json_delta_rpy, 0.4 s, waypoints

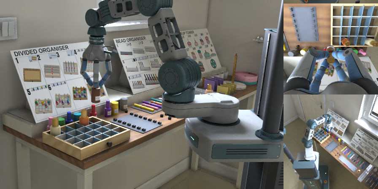R 502 -259 194, 0 0 -100, 100 -1 0, 18, tips 0 -19 157, 19 0 158, 0 19 157, -19 0 157. Base. Camera 512 1222 589, -13 -95 -29, -99 12 5

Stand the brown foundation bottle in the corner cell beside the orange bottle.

{"arm": {"position": {"x": 9.8, "y": 36.5, "z": -0.3}, "rotation": {"roll": 0.2, "pitch": 0.0, "yaw": 0.0}, "grip": 0.02, "thumb": {"thumb_x": 0.0, "thumb_y": 12.2, "thumb_z": -5.9}, "index": {"index_x": -18.3, "index_y": 0.0, "index_z": -9.9}, "middle": {"middle_x": 0.0, "middle_y": -18.4, "middle_z": -9.5}, "ring": {"ring_x": 15.3, "ring_y": 0.0, "ring_z": -7.9}}}
